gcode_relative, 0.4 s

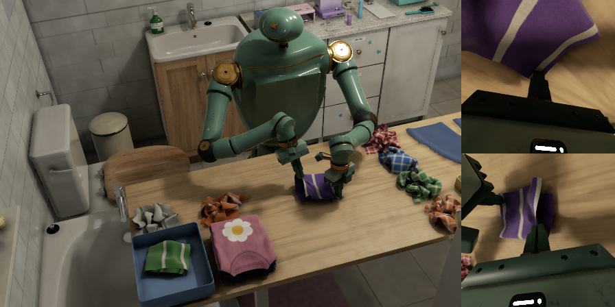R 478 -68 71, 33 21 -92, 8 -98 -20, 2. L 564 50 17, 3 1 -100, -38 92 0, 0. Base. Camera 1736 -584 1243, -77 16 -62, 26 96 -7

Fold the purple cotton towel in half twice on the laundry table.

T1 G91 G1 X-0.9 Y0.4 Z2.0 A0.0 B0.0 C0.0 S4.5
T2 G91 G1 X0.0 Y0.0 Z0.0 A0.0 B0.0 C0.0 S1.9
